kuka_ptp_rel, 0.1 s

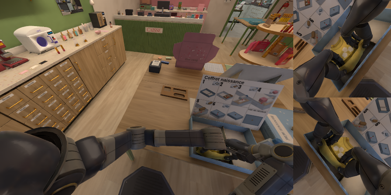R joints 68 13 -28 114 33 -115 -42, 323 -340 48, -27 3 -96, 90 35 -24, 10, tips 15 36 124, 21 61 125, 4 61 126, -13 56 122, -28 58 109. L joints -34 46 -48 77 17 -91 60, 326 -233 45, -27 -2 -96, -89 38 24, 12, tips 15 -35 124, 21 -62 125, 4 -62 126, -13 -57 122, -28 -59 109. Torso joints 579. Base. Head 14 48. Camera 109 18 620, 65 17 -74, 25 -97 0

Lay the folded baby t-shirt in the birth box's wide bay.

R: PTP_REL {A1 6.02, A2 2.73, A3 -7.94, A4 0.48, A5 2.84, A6 0.21, A7 4.05}
R: GRIP(9.9)
L: PTP_REL {A1 -0.59, A2 0.75, A3 0.38, A4 -0.20, A5 0.65, A6 -1.29, A7 0.27}
L: GRIP(10.6)
